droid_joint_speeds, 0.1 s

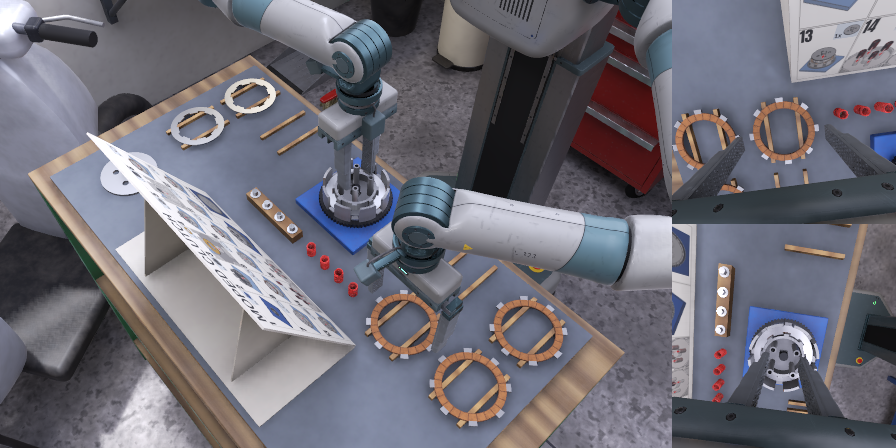R joints 83 14 -86 112 -96 94 7, 487 26 104, 0 0 -100, -100 0 0, 47. L joints 77 46 -83 104 81 -90 57, 597 262 58, 0 0 -100, 0 -100 0, 128. Torso joints 730. Camera 976 531 909, -39 -45 -81, -75 66 -1

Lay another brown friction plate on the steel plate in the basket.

[0.14, 0.45, 0.17, 0.36, 0.25, 0.11, -0.07, 0.66, -0.09, -0.03, -0.02, -0.06, -0.09, 0.08, -0.02, 0.00, -0.001]
